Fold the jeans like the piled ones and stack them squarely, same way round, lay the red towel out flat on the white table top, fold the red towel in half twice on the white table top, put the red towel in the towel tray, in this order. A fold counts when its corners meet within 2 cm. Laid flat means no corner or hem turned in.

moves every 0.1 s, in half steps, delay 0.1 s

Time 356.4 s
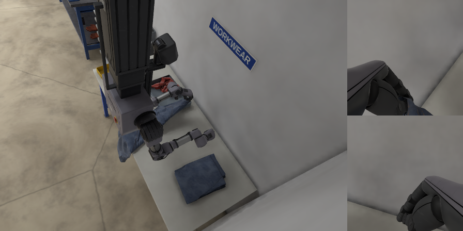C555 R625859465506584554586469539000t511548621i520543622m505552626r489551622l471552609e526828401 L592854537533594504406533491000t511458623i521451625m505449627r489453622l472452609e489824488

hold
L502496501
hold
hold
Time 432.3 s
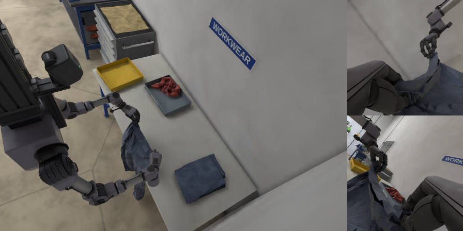C555 R523848406503582558505442582000t511543623i521550625m505558624r489549622l471550609e447806325 L487848471548582469432557546000t512450622i522437625m505436626r488443621l470442609e381805453

B571499501
B569499501
B568499501
B563499501
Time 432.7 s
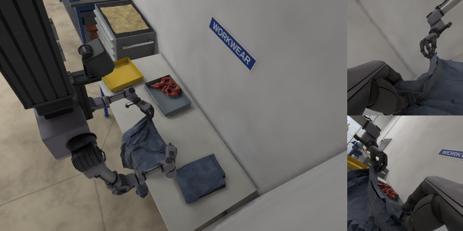C555 R552848422503582558505442582000t511543623i521550625m505558624r489549622l471550609e480806342 L516848486548582469432557545000t512450622i522437625m505436626r488443621l470442609e413805470

B559499501
L503496502500500500500 B551499500
B543499500
B536499500
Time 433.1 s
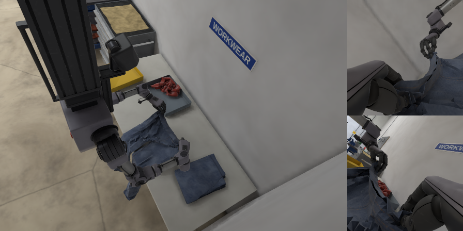C555 R570848431502582558505442582000t511543623i521550625m505558624r489549622l471550609e496806351 L534848496548582469431557545000t512450622i522437625m505436626r488443621l470442609e429805479

B527499501
B519500501
hold
hold
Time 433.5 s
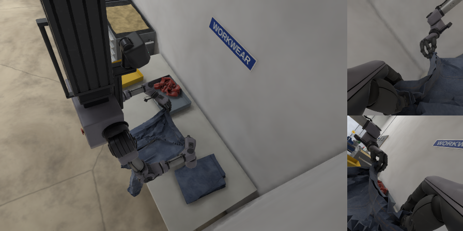C555 R580848437502582557504442582000t511543623i521550625m505558624r489549622l471550609e507806357 L543848501548582469431557545000t512450622i522437625m505436626r488443621l470442609e440805484

hold
hold
hold
hold
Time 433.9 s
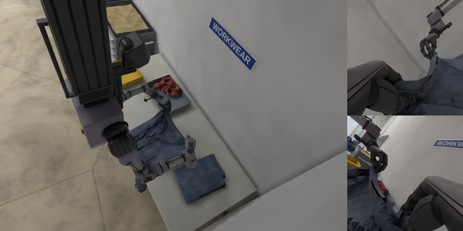C555 R579848436502582558504442582000t511543623i521550625m505558624r489549622l471550609e507806357 L542848501548582469431557545000t512450622i522437625m505436626r488443621l470442609e440805484

hold
hold
hold
hold
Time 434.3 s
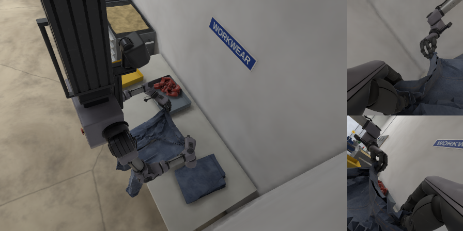C555 R579848436502582557504442582000t511543623i521550625m505558624r489549622l471550609e507806357 L542848501548582469431557545000t512450622i522437625m505436626r488443621l470442609e440805484

hold
hold
hold
hold
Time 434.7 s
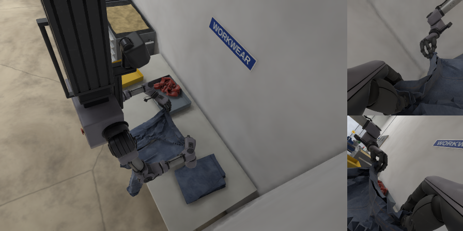C555 R579848436502582557504442582000t511543623i521550626m505558624r489549622l471550609e507806357 L542848501548582469431557545000t512450622i522437625m505436626r488443621l470442609e440805484

hold
hold
hold
hold
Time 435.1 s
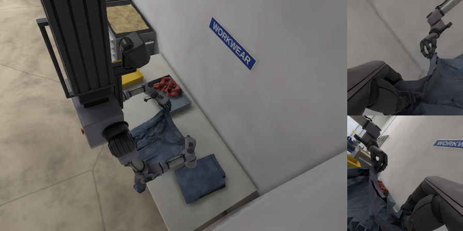C555 R579848436502582557504442582000t511543623i521550626m505558624r489549622l471550609e507806357 L542848501548582469431557545000t512450622i522437625m505436626r488443621l470442609e440805484

hold
hold
hold
hold
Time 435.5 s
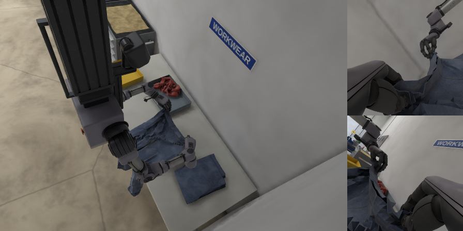C555 R579848436502582557504442582000t511543623i521550626m505558624r489549622l471550609e507806357 L542848501548582469431557545000t512450622i522437625m505436626r488443621l470442609e440805484

hold
hold
hold
hold
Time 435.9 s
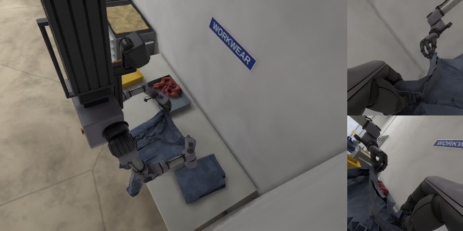C555 R579848436502582557504442582000t511543623i521550626m505558624r489549622l471550609e507806357 L542848501548582469431557545000t512450622i522437625m505436626r488443621l470442609e440805484

hold
hold
hold
hold
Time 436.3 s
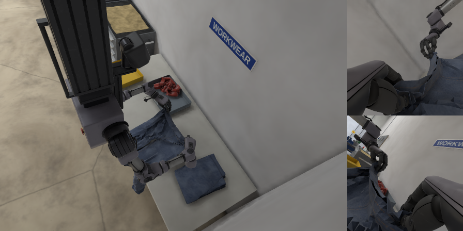C555 R579848436502582557504442582000t511543623i521550626m505558624r489549622l471550609e507806357 L542848501548582469431557545000t512450622i522437625m505436626r488443621l470442609e440805484

hold
hold
hold
hold
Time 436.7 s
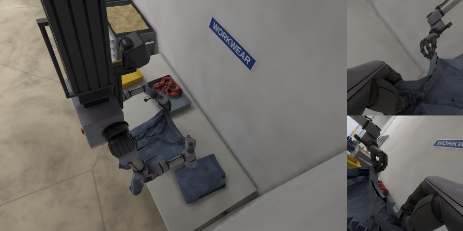C555 R579848436502582557504442582000t511543623i521550626m505558624r489549622l471550609e507806357 L542848501548582469431557545000t512450622i522437625m505436626r488443621l470442609e440805484

hold
hold
hold
hold
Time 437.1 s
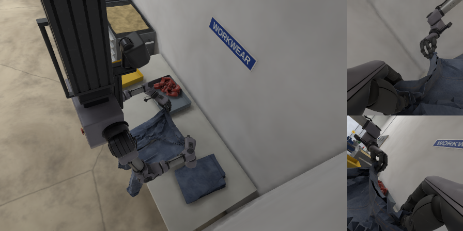C555 R579848436502582557504442582000t511543623i521550626m505558624r489549622l471550609e507806357 L542848501548582469431557545000t512450622i522437625m505436626r488443621l470442609e440805484

hold
hold
hold
hold
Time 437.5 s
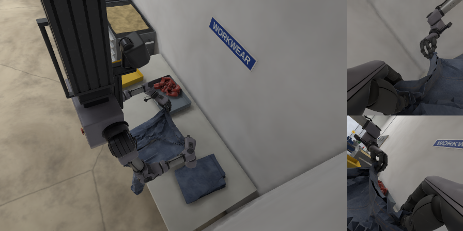C555 R579848436502582557504442582000t511543623i521550626m505558624r489549622l471550609e507806357 L542848501548582469431557545000t512450622i522437625m505436626r488443621l470442609e440805484

hold
hold
hold
hold
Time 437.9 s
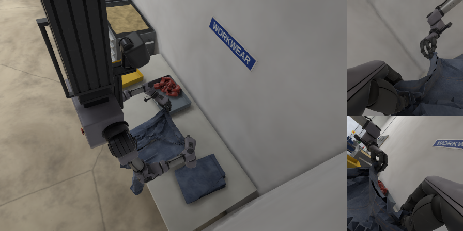C555 R579848436502582557504442582000t511543623i521550626m505558624r489549622l471550609e507806357 L542848501548582469431557545000t512450622i522437625m505436626r488443621l470442609e440805484

hold
hold
hold
hold
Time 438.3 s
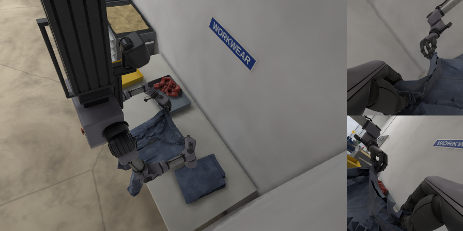C555 R579848436502582557504442582000t511543623i521550626m505558624r489549622l471550609e507806357 L542848501548582469431557545000t512450622i522437625m505436626r488443621l470442609e440805484

hold
B501500500
B510499500
B525499499
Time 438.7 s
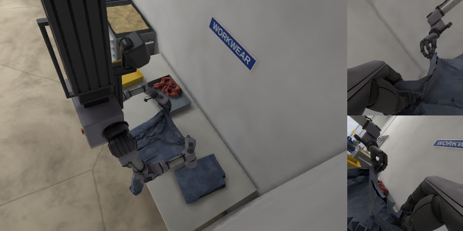C555 R579848436502582557504443582000t511543623i521550626m505558624r489549622l471550609e508806357 L543848501548582469431557545000t512450622i522437625m505436626r488443621l470442609e440805484

B541498499
B553497499
B558496499
B559497499
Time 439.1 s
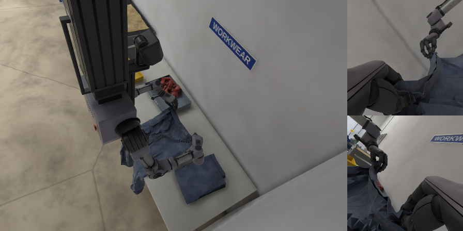C555 R595848444502582558505442582000t511543623i521550626m505558624r489549622l471550609e521806363 L559848508548582469431557545000t512450622i522437625m505436626r488443621l470442609e454805491

B556497499
B546498499
B533498499
B517499499
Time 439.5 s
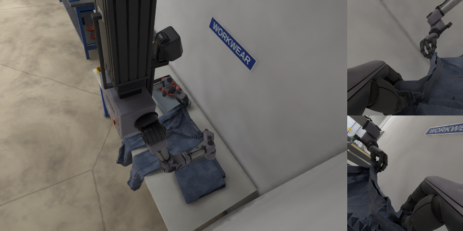C555 R616848453503582557505442582000t511543623i521550626m505558624r489549622l471550609e541806373 L579848518548582469432557546000t512450622i522437625m505436626r488443621l470442609e475805501

hold
hold
hold
hold
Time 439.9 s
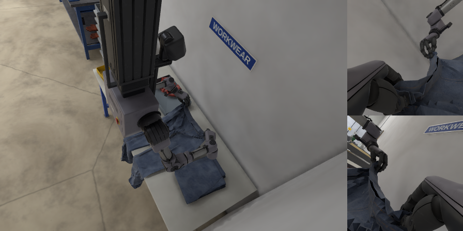C555 R617848454503582557505443582000t511543623i521550626m505558624r489549622l471550609e545806375 L581848518548582469431557546000t512450622i522437625m505436626r488443621l470442609e479805503

hold
hold
hold
R502506501e500506500 L502504501e500506500
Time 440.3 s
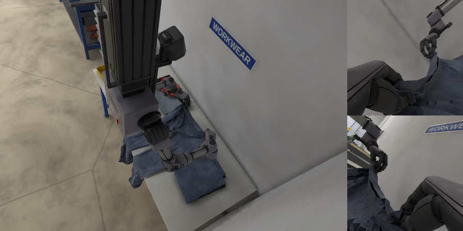C555 R617848454503582557505442582000t511543623i521550626m505558624r489549622l471550609e545806375 L581848518548582469432557546000t512450622i522437625m505436626r488443621l470442609e479805503

R502518501e500518500 L502516501e500518500
R500530500e500534500 L500532500e500534500
R500542500e500542500 L500544500e500542500
R500554500e502544501 L500554500e502544501
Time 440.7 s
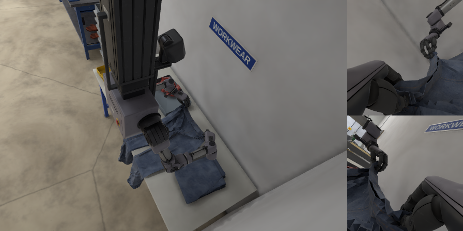C555 R617853454503582557505442582000t511543623i521550626m505558624r489549622l471550609e545809375 L581853518548582469432557546000t512450622i522437625m505436626r488443621l470442609e479808503

R502552501e503542502 L502552501e503542502
R502544501e502542501 L501544503e502542501
R502540501e500542500 L501538503e500542500
R500542500e500544500 L499540502e500544500
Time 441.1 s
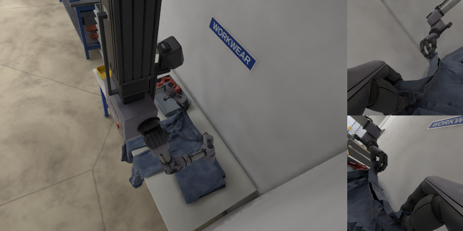C555 R618863454503582558505442582000t511543623i521550626m505558624r489549622l471550609e546818375 L581863518548582469432557546000t512450622i522437625m505436626r488443621l470442609e479817503

R500540500e501542498 L500540500e498544499
R501540498e501542498 L500542500e500542500
R501538498e501542498 L500540500e500542500
R500542500e500544500 L500542500e500544500
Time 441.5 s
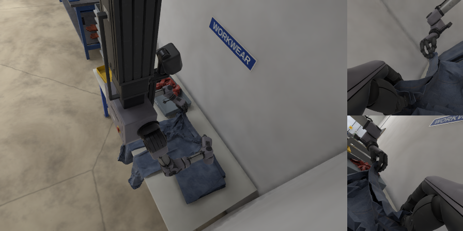C555 R618873454503582558505442582000t511543623i521550626m505558624r489549622l471550609e546829375 L581873518548582469432557546000t512450622i522437625m505436626r488443621l470442609e479829503

R500544500e500544500 L500542500e500544500
R500540500e500542500 L500538500e498542499
R500528500e497544496 L500528500e496544500
R500512500 L500512500
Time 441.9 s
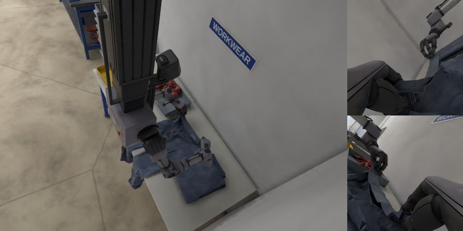C555 R617881454503582558505442582000t511543623i521550626m505558624r489549622l471550609e545836375 L581881518548582469432557546000t512450622i522437625m505436626r488443621l470442609e479835503

L499504502
hold
hold
hold
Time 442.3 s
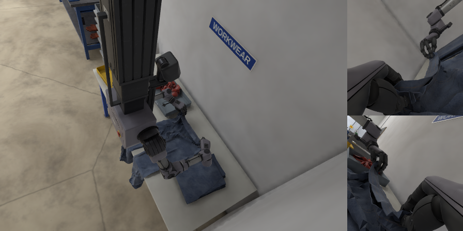C555 R618881454503582558505442582000t511543623i521550626m505558624r489549622l471550609e545839375 L582882518548582469432557546000t512450622i522437625m505436626r488443621l470442609e479839503

R500500500
R505500503497502501500 L505502503501498503500
R523504513493504501500 L524504511503494506500
R538508521488508500500 L540506518506490510500
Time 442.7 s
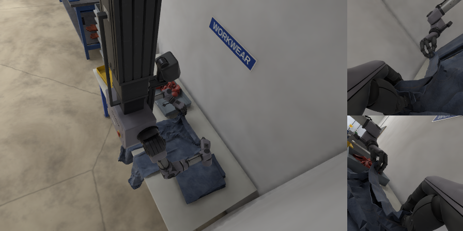C555 R618882454503583556506444582000t511543623i521550626m505558624r489549622l471550609e545839375 L582882519547583470430556545000t512450622i522437625m505436626r488443621l470442609e479839503

R549508527486510501500 L551506524507486513500
R547508526485510503500 L548508524506486515500
R547508526485510503500 L546510521508486514500
R547506526484512500500 L547508522508486514500
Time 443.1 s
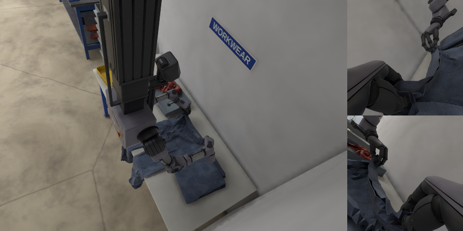C555 R628884459504588548512452587000t510543623i521550626m505558624r489549622l471550609e551837384 L592884523541588477422547541000t512450622i522437625m505436626r488443621l470442609e489836502

R547506526484512500500 L549508523508486514500
R547508526486510501500 L550506525507486513500
R549508527486510501500 L550508525508486511500
R545514525486512501500 L548512524508486511500
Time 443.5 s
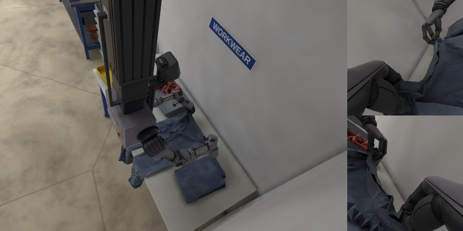C555 R637887464506592538520462590000t510544623i521550626m505558624r489549622l471550609e558832393 L601886528534593485414538534000t512450622i522437625m505436626r488443621l470442609e500832501

R539524524486512501500 L543522522507486513500
R538532521488512500500 L539530520505486512500
R538532521488512500500 L539532520506486510500
R531528517490512501500 L531530517506488510500
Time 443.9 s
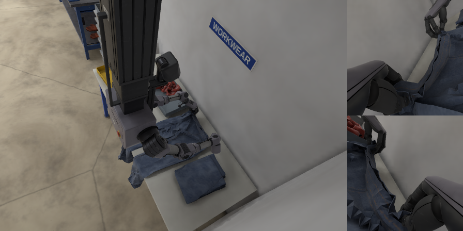C555 R645892468507595529528470591000t510544623i521550626m505558624r489549622l471550609e567823403 L609892532527596491408529527000t512450622i522437625m505436626r488443621l470442609e512824503

R518514512493508501500 L519516511
hold
R498502499
hold
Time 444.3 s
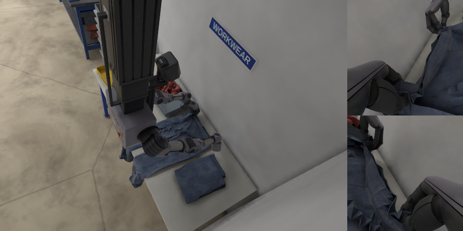C555 R648895470508597525533474591000t510544623i521550626m505558624r489549622l471550609e575813409 L612895534524597494406525524000t512450622i522437625m505436626r488443621l470442609e521814506

L503498502
hold
hold
hold
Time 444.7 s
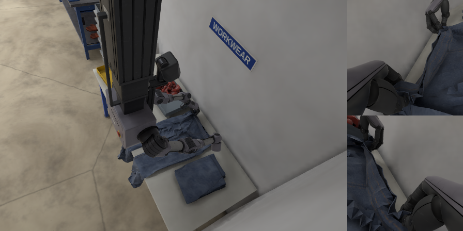C555 R648895470508597525533474591000t510544623i521550626m505558624r489549622l471550609e575814409 L612895534524597494406525524000t512450622i522437625m505436626r488443621l470442609e521814506

hold
Lt507475486i499518494m500510496r500499501l500498500
Lt505496497i500504498m500499498r499489502l498491502
Lt503528503i501484501m500486500r498479501l496478502
